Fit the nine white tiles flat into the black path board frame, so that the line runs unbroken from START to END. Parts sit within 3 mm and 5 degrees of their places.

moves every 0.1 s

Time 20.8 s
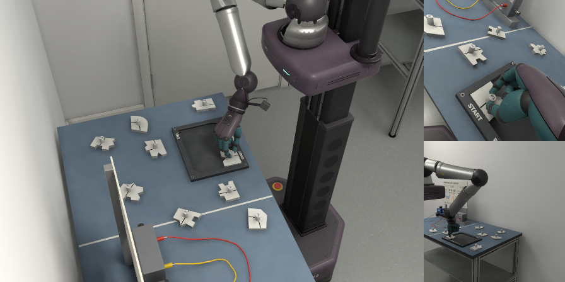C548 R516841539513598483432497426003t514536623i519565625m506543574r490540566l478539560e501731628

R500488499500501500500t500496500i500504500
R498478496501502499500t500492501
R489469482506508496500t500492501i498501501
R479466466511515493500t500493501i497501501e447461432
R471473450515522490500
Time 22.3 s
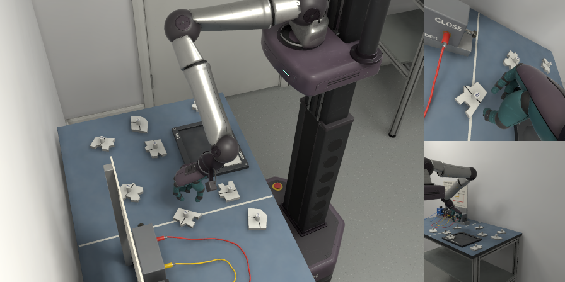C548 R482831481505600499401505512018t515524624i515570626m506543574r490540566l478539560e479724548

R492520483e511523469
R497514496501503504500
R499507501
hold
hold
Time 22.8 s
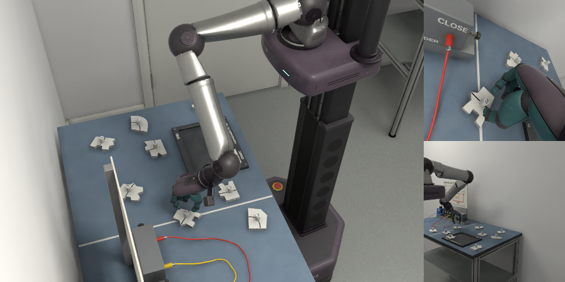C548 R481836478500600500401500517018t515524624i515570626m506543574r490540566l478539560e482730540

R500499501
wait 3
R500499502
hold
hold
R501508502t500502500i500496499
R501516502t501506499i501492498m500500498r500501498l501500498
R501519502t500501500i500498500m500501500r500501500l501500500
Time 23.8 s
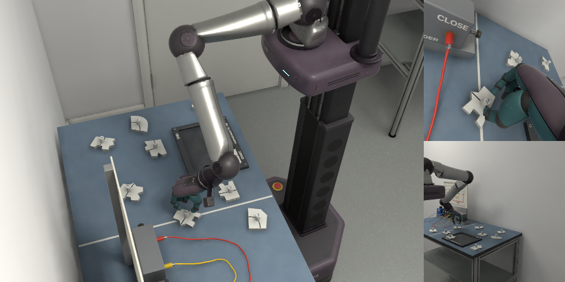C548 R481838478500600500401500517014t515526624i515566625m506543574r490540566l479539559e482731540

R501516501t500504499i500496499m500500499r500500499l500500499
R500509501t500499500i500501500m500500501r500500501l500500501
Rt500504499i500496499m500500499r500500499l500500499
Rt500499501i500501501m500500501r500500501l500500501
Rt500503500i500497500m500500499r500500499l500500499
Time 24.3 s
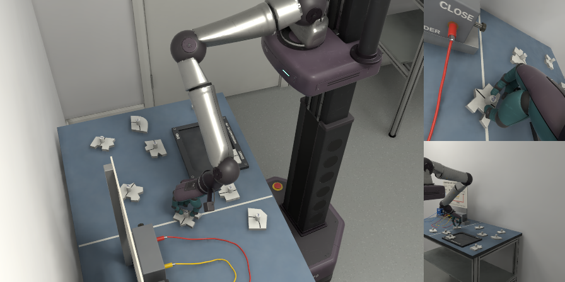C548 R481843478500600500401500517010t515528624i515564625m506543573r490540565l479539559e483734539

Rt500497501i500503501m500500501r500500501l500500501
Rt500499500
Rt499501501i501497499
Rt499504500i501497499
Ri501497499
Rt500506499i501497499
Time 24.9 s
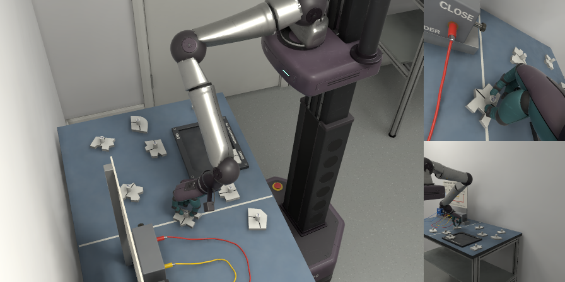C548 R481843478500600500401500517007t515531624i517562624m506543574r490540566l479539560e483734539

Rt501505499i501497499
Rt501505499i501497499
Rt501505499i501497499
Rt500506499
Ri501497499
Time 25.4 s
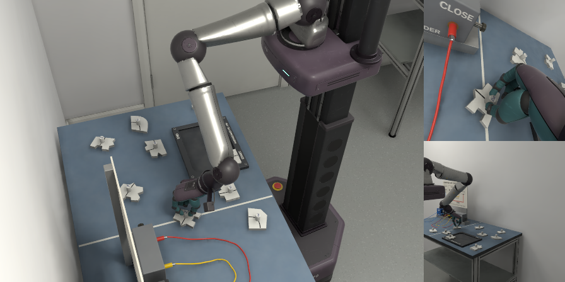C548 R481843478500600500401500517002t515535624i518561624m506543574r490540566l479539560e483734539

Rt500506498
Rt500506498
hold
hold
R501489501
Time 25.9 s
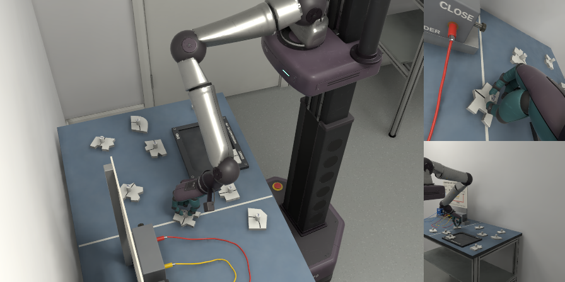C548 R481843478500600500401500517001t514536623i519562624m506543574r490540566l479539560e483734539

R501477503500499500500
R503460509500492500500e490470518
R506450517500482500500e487456529
R510456527499472500500e486453541
R513470534500464500500e489455545
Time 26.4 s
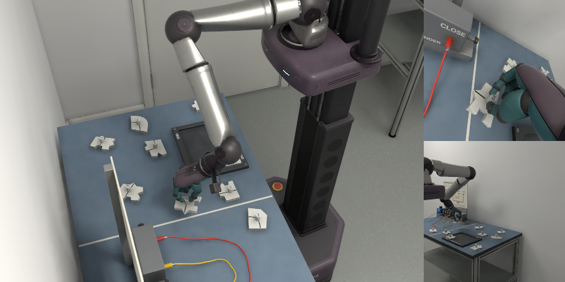C548 R482827483499600500400499499001t514536623i519562624m506543574r490540566l479539560e479721547

R515486539500459500500e493463546
R516494540500457500500e496469548
R516497541500457499500e499471550
R517499541500457499500e501474552
R517499540500457500500e504478553
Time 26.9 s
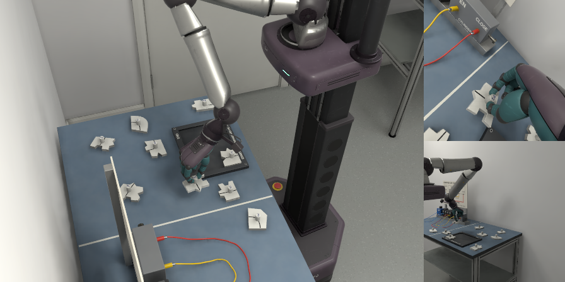C548 R488824499500600500419499441001t514536623i519562624m506543574r490540566l479539560e477707567

R517500540500457500500
R516500540500457500500
R516500541500457499500
R516500541500456499500
R516500541500456499500
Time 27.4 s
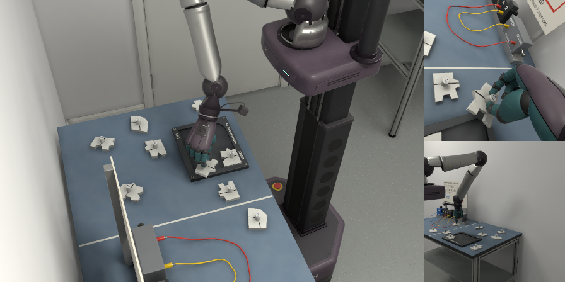C548 R495824516500600500471500404001t514536623i519562624m506543574r490540566l479539560e481700590

R515503541500457499500
R513508540500458500500
R512519536499462500500
R509530529499468500500e514542535
R506532518500480499500e507539518
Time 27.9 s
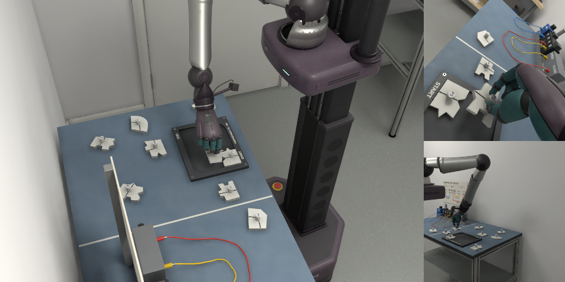C548 R501829532500600499530499405001t514536623i519562624m506543574r490540566l479539560e489710614

R503527508500490499500e501529504
R502517502e499517500
Re499507499
R501502500
hold
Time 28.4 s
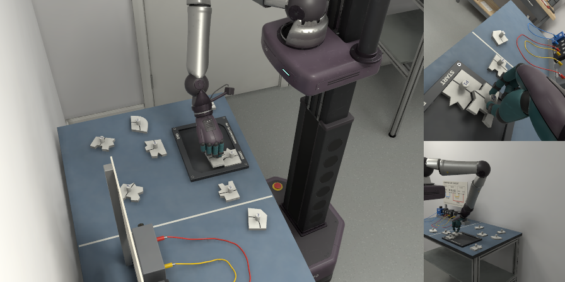C548 R501837534501600499539499408001t514536623i519562624m506543574r490540566l479539560e490718616

hold
hold
hold
R501499499
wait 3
R501501501499500499500
R501503502497500498500
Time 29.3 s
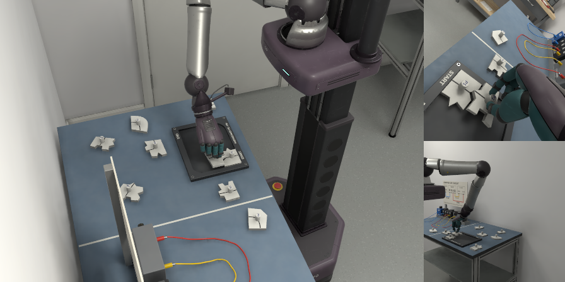C548 R501837534501600499538499408001t514536623i519562624m506543574r490540566l479539560e490718616

R501505502
R502506501
R501507500
R501507500
R501507500
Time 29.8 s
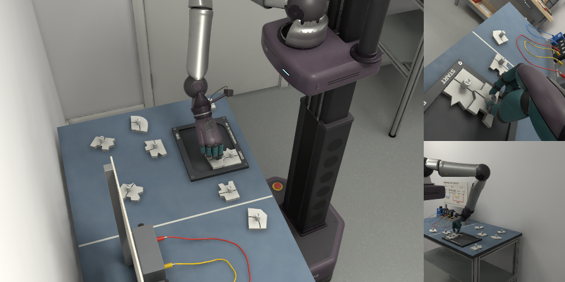C548 R501839534503600497538496408001t514536623i519562624m506543574r490540566l479539560e492723618

R501507500
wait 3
Rt501504499i500497499
R501499500t500501500i500499500
Rt500499500i500501500
R501497500t500497500i500503500
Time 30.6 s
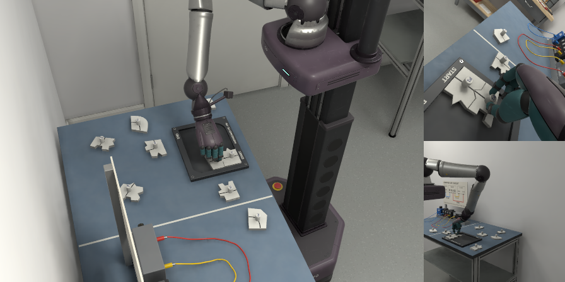C548 R501841534503600497538496408003t514535624i519563624m506543574r490540566l479539560e492725618

R501489500t500496500i500504500
R503480497500499500500
R510470485501497501500t501492501i499502501
R518465470501494501500t501492501i498502501
R526471455501492501500i497502501
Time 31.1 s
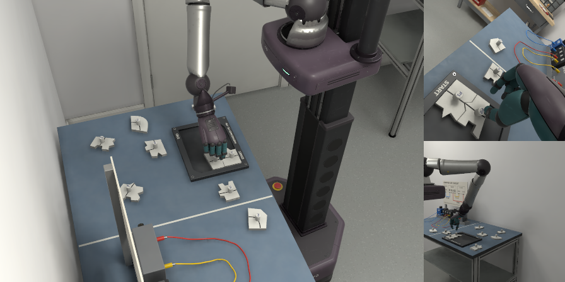C548 R505831528502600498542497409015t515526624i517568625m506543574r490540566l479539560e488716613

R532481445501490500500
R535491440501489500500i499501500
R535496439500488501500i499501500
R536498439500489501500
R536499440500489501500
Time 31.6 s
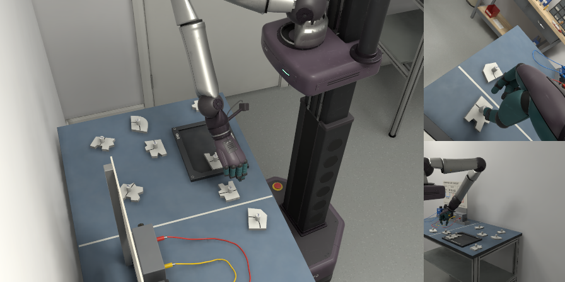C548 R519827502502600499557498418017t515525624i515569625m506543574r490540566l479539560e477709579

R536501439500489501500
R535504440500489501500
R533510445500490501500
R528516453500491501500
R519519469500494501500
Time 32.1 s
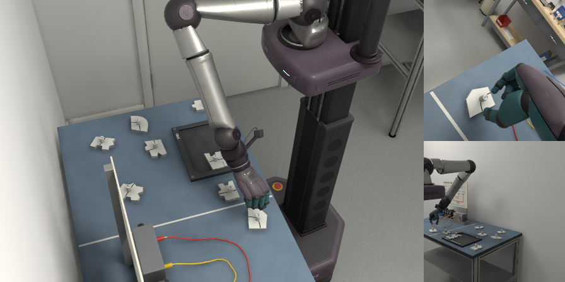C548 R533832479500600500569500427017t515524624i515569625m506543574r490540566l479539560e479711545

R510519484
R504513496
hold
hold
hold
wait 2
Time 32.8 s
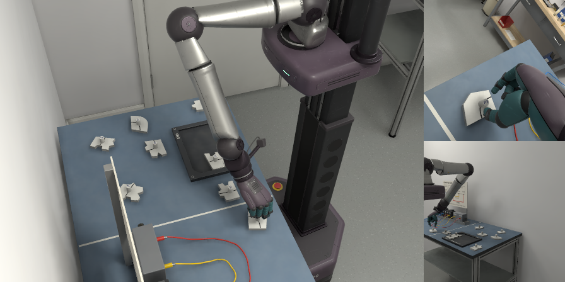C548 R535836476500600500570500428017t515524624i515569625m506543574r490540566l479539560e481716540

R500499502
hold
R500499502
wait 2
R500508501t500503500i500497500
R500516501t501507499i501493499m500500498r500500498l500500498
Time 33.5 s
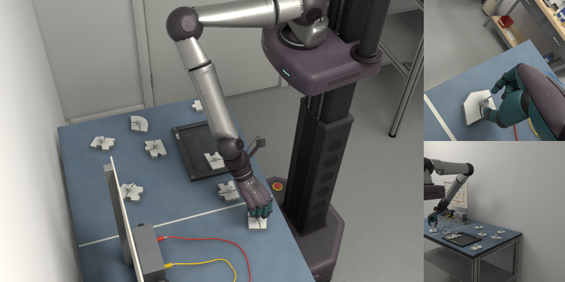C548 R535837476500600500570500428016t515525624i515569625m506543574r490540566l479539560e481717540

R501520501t500503500i500498500m499500500r499500500l501500500
R501517501t501506499i501495499m500500499r500500498l500500499
R501510502t500498500i500501500m500500501r500500501l500500501
Ri499501500m500500501
hold
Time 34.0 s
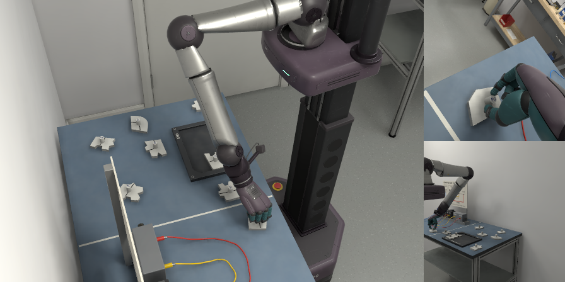C548 R535843476500600500570500428011t515529624i516565625m506543574r490540566l478539559e481723540

hold
Rt500502500i501499500
Rt500504500i502497499
hold
Rt500504499i501497499
Rt500505499i501497499
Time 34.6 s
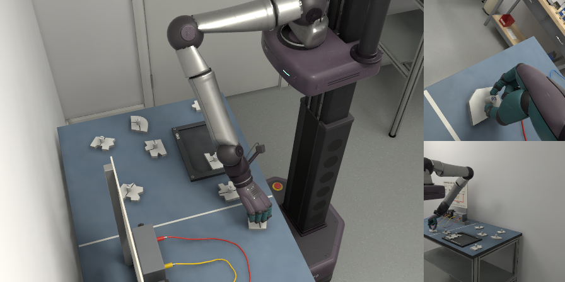C548 R535843477500600500570500428007t515531624i517563624m506543574r490540566l478539560e481723540

Ri501497499
Rt500503500i501497499
Rt500503500i501497499
hold
Rt499504500i501497499
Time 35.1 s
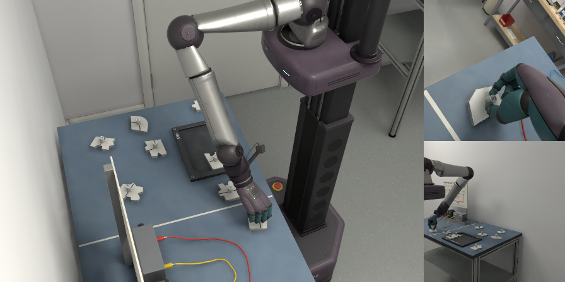C548 R535843477500600500570500428003t515534624i518561623m506543574r490540566l478539560e481723540

Rt499505499
hold
Ri500496499
hold
R500494501
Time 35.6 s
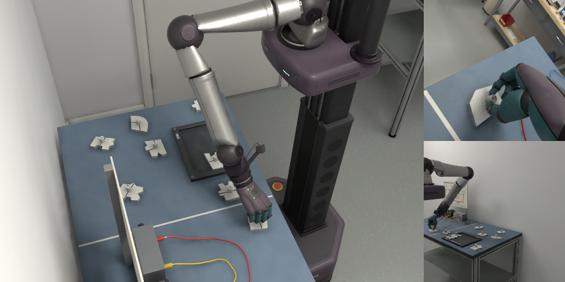C548 R535843477500600500570500428002t514536624i519561624m506543574r490540566l478539560e481723540

R500484501
R498469504500504500500
R494454509500512500500
R489452516500522500500
R484463522500532500500
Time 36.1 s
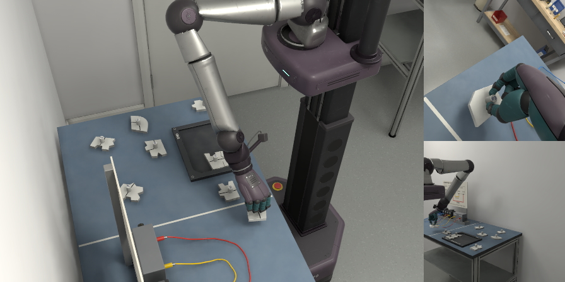C548 R533830479500600500560500420002t514536624i519561624m506543574r490540566l478539560e481708541

R480478527500538500500
R478490529500541500500
R477496529500542500500e499490511
R477498529500542501500e497499512
R477499530500542501500
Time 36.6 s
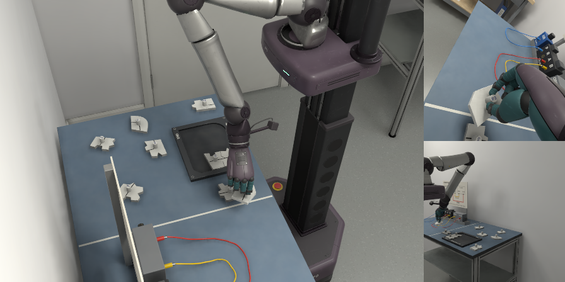C548 R523824490501600500505500400002t514536624i519561624m506543574r490540566l478539560e482698546

R478500530501542501500
R478501530501543500500
R478500529500543500500
R478500529500543501500e493518517
R479500529500542501500
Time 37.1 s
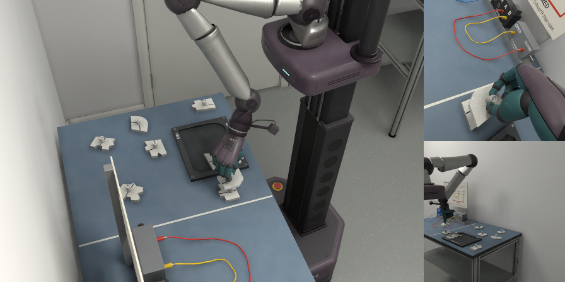C548 R513824502501600500444500417002t514536624i519561624m506543574r490540566l478539560e479702553

R478500529501542501500
R479500528501542500500
R479500528500542500500e496518518
R479500528500542500500e496518521
R478500528500543500500e497518522
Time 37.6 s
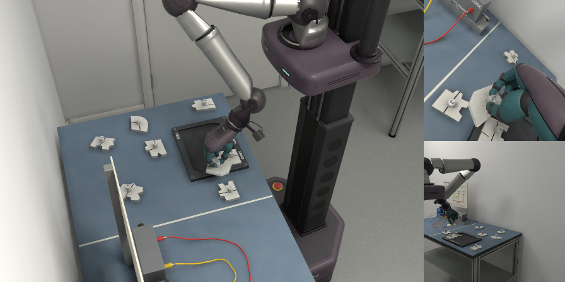C548 R503824514501600500406500466002t513536624i519561624m506543574r490540566l478539560e477710561

R478500528500543500500e498517523
R478502528500543500500e499516521
R478504528501542500500e498518523
R480513526501539500500
R483525523501534500500
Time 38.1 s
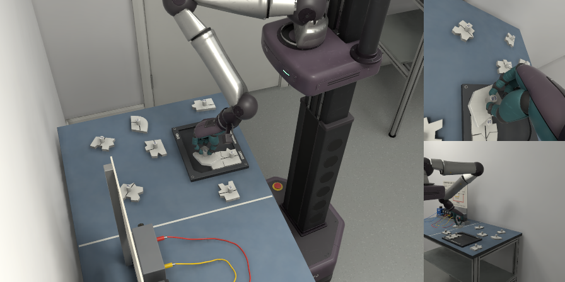C548 R493826526501600500404501528002t513536624i519561624m506543574r490540566l478539560e476717571

R488532517500525501500
R493530510500515501500
R498522505
R500511501
R501504501500500500500
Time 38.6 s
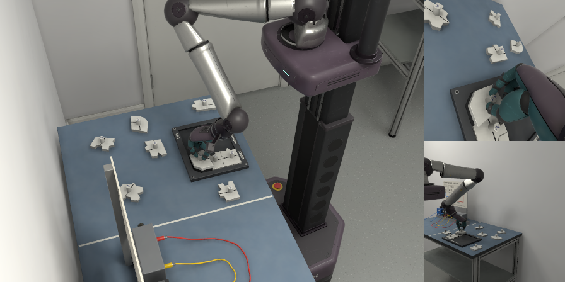C548 R490837530500600500413500549002t513536624i519561624m506543574r490540566l478539560e477727572

hold
hold
hold
R500500501499502500500
R500502502499503499500
R500504502499503499500e501505506
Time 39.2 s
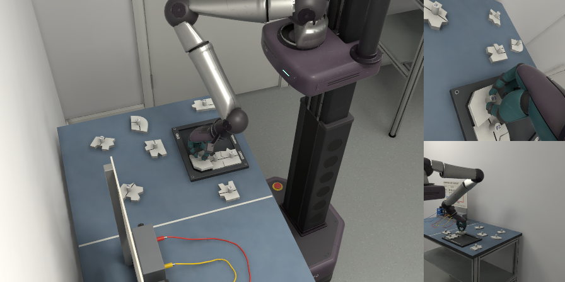C548 R490837530500600499414501551002t513536624i519561624m506543574r490540566l478539560e477728572

R500506501e501507505
R501507500
R501507500
R501507501
R501507501
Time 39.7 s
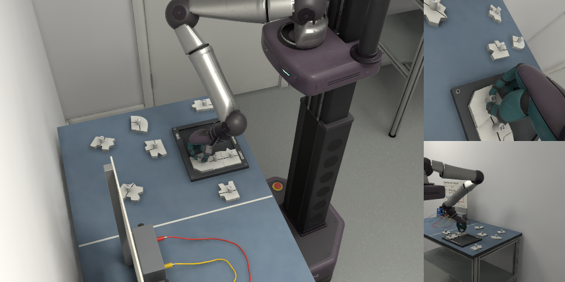C548 R490840530501600499415502552002t513536624i519561624m506543574r490540566l478539560e477730573

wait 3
Rt501503499i500497499
R500499500t500501500i500499500
Rt500499500i500501500
R500497500t500497500i500503500
R501488501t500496500i500505500
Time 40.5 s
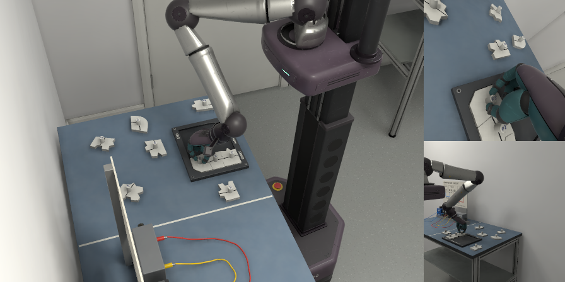C548 R490841530501600499415502552005t513534624i519563624m506543574r490540566l478539560e477731573

R501478505500498500500t500496500
R501468522500491500500t501492500i499503501
R501465541500482501500t501493500i497501501
R502472559500475501500i497502501e507448547
R504482568500470500500e513450553
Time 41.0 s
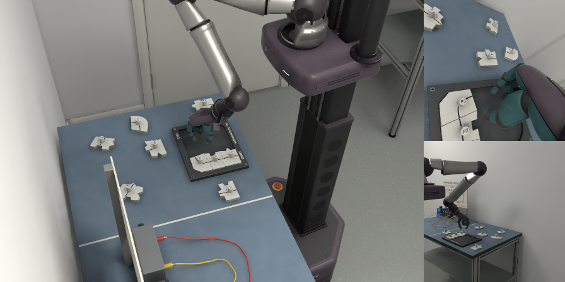C548 R489829544500600499405501532016t514525624i516568625m506543574r490540566l478539560e477716582

R504492572500468500500t501499500e519458556
R505496573500468500500i499501500e524461556
R505498573500468500500e529464556
R505499572500467500500e534466556
R505501572500467500500e538470554
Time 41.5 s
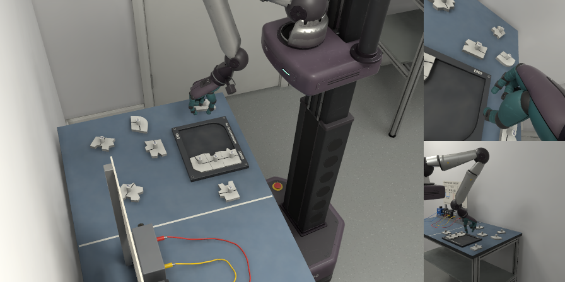C548 R490828575500600499401500485017t515524624i515569625m506543574r490540566l478539560e487699607

R506503572501467500500e541476552
R506509568501469500500e538488546
R505516561501473500500
R504520542500481500500
R503521522
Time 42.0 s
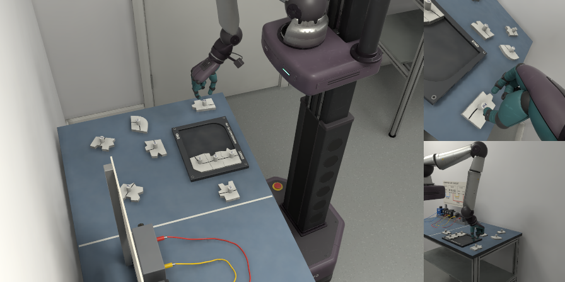C548 R491833601500600500414500448017t515524624i515569625m506543574r490540566l478539560e501694625

R501514507500496500500
hold
hold
R501500499
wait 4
R501500498
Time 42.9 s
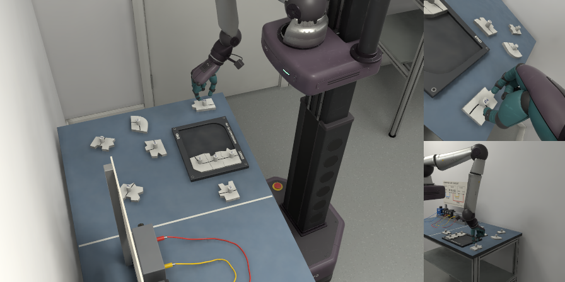C548 R491836602500600500415500447017t515524624i515569625m506543574r490540566l478539560e501698627

hold
R501500498
hold
hold
R501508499t500501500i500499500
R501516499t501505499i501495499m500500498r500500498l500500498
